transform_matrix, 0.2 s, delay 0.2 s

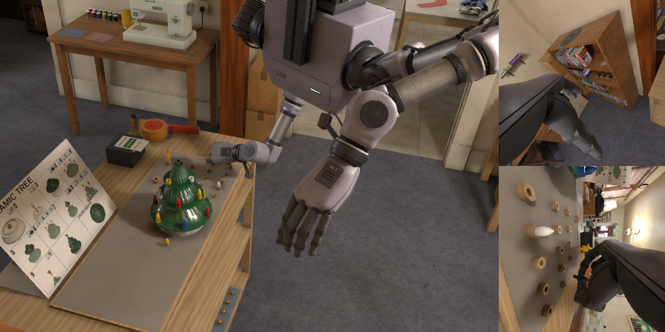R 6 -420 933, -38 -65 -66, 79 -59 13, 1, tips 15 34 107, 22 56 110, 5 45 64, -12 42 58, -28 39 52. L 488 386 1466, 0 0 -100, -100 0 0, 96, tips 15 12 123, 26 -105 124, 5 -106 125, -16 -106 122, -40 -102 103. Base. Camera 1029 775 2083, -57 -57 -60, -73 69 4
right matrix: 0.471 0.795 -0.382 0.006 0.473 -0.594 -0.651 -0.420 -0.745 0.126 -0.656 0.933; gripper: 0.001; thumb: 0.015 0.034 0.107; index: 0.022 0.056 0.110; middle: 0.005 0.045 0.064; ring: -0.012 0.042 0.058; little: -0.028 0.039 0.052
left matrix: -0.001 -1.000 0.001 0.488 -1.000 0.001 0.001 0.386 -0.001 -0.001 -1.000 1.466; gripper: 0.096; thumb: 0.015 0.012 0.123; index: 0.026 -0.105 0.124; middle: 0.005 -0.106 0.125; ring: -0.016 -0.106 0.122; little: -0.040 -0.102 0.103
base: 0.000 0.000 0.000

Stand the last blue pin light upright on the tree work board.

right matrix: 0.549 0.806 -0.220 -0.015 0.488 -0.523 -0.699 -0.407 -0.678 0.277 -0.680 0.927; thumb: 0.016 0.038 0.106; index: 0.021 0.052 0.108; little: -0.027 0.039 0.052
